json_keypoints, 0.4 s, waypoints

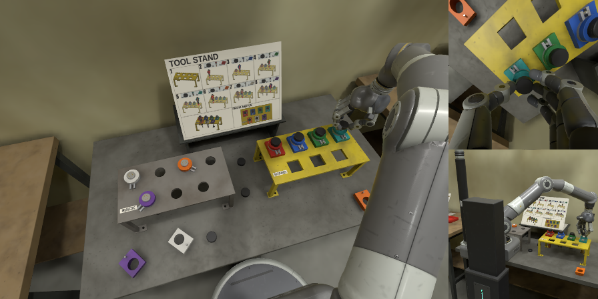R 601 -443 215, 8 6 -99, 66 75 10, 33, tips 0 -26 176, 30 20 177, 0 30 179, -30 21 177. Base. Camera 222 151 839, 52 -14 -84, -27 -96 0
{"arm": {"points": [591.3, -450.8, 334.6, 583.3, -462.8, 212.6, 617.8, -423.5, 217.8], "thumb": [0.0, -26.2, 175.7], "index": [30.3, 19.8, 177.0], "middle": [0.0, 29.6, 179.0], "ring": [-30.3, 20.5, 177.1]}, "base": [0.0, 0.0, 0.000]}

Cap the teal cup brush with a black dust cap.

{"arm": {"points": [594.0, -453.7, 330.2, 590.9, -460.2, 208.9, 615.7, -431.9, 212.7], "thumb": [0.0, -19.8, 174.1], "index": [30.3, 19.7, 177.1], "middle": [0.0, 17.7, 176.0], "ring": [-30.3, 20.4, 177.1]}}
